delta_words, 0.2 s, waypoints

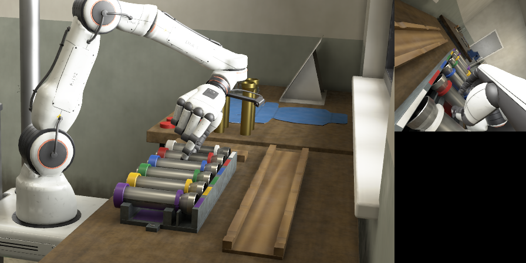R -2 442 1624, -39 91 -16, -20 -26 -95, 20, tips 21 38 176, 22 95 178, 9 64 89, -14 60 80, -31 59 72. Camera 495, 1 23 97, 100 -5 0

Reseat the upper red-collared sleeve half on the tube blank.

R left 2 near 1 tipaway 4 tipright 1 close 15t502509498i501490498m500500500r500500499l501500500
